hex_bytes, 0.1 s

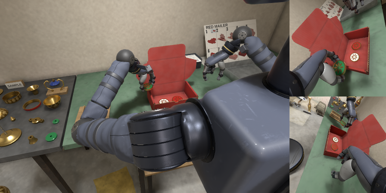R 316 450 699, 8 99 -8, -99 9 14, 28, tips 15 17 124, 15 76 126, 6 44 74, -10 40 67, -21 39 60. L -9 474 683, 2 100 3, -62 3 -79, 51, tips 15 -14 124, 24 -79 125, 6 -79 125, -10 -42 56, -22 -42 51. Base. Camera 1444, -3 62 78, 100 4 0

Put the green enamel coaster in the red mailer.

800800800800800800B458008008008008008008008008008008008008008008008CC73C8398008008009F4800800800800800800800800800800800800800800800800800800
